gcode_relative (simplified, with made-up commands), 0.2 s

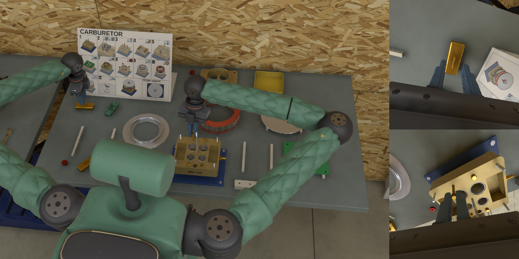R 561 -52 131, -20 4 -98, -17 -98 0, 9. L 718 474 57, 0 0 -100, 99 13 0, 30. Base. Camera -575 -334 1512, 63 15 -76, 21 -98 -2

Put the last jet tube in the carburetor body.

T1 G91 G1 X-0.1 Y0.3 Z-4.6 A0.0 B0.0 C0.0 S0.0
